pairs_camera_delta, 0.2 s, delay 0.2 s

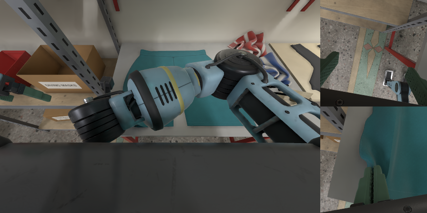R -145 20 393, -19 -4 98, 93 -32 16, 3. L -412 -27 328, 0 26 97, 100 0 0, 110. Base. Head 0 63. Camera 1191, 0 -46 -89

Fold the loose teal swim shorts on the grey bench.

R: position x=+30 y=-6 z=-24 rotation rx=-3.1 ry=+3.7 rz=+4.5 grip=-3 | L: position x=+0 y=+0 z=+0 | base forward=+0 left=+0 turn_left=+0.0
